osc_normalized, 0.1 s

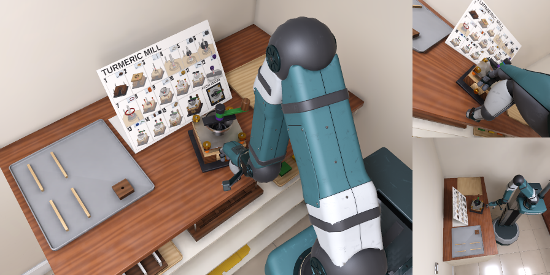R -6 -411 119, -2 -12 -99, -20 -97 12, 58, tips 15 11 125, 24 83 126, 6 83 126. Base. Camera 367 72 1029, -32 -53 -78, -85 53 -1

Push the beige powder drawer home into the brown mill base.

[0.031, 0.010, 0.043, 0.033, -0.002, 0.014, -0.60, 0.000, -0.022, -0.003, 0.000, 0.021, -0.003, 0.000, 0.020, -0.003, 0.000, 0.000, 0.000]
